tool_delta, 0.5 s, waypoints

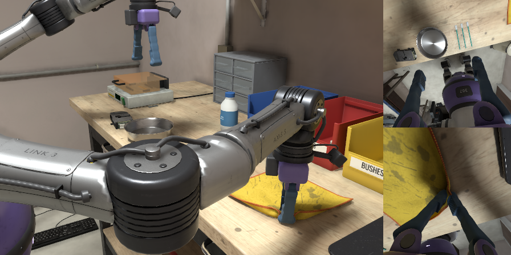R 177 377 555, 0 100 0, -19 0 -98, 2. L -120 137 907, 0 100 0, 53 0 -85, 100. Camera 391, 0 34 94, 100 1 0

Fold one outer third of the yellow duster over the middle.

R494497479502536487501 L500500500
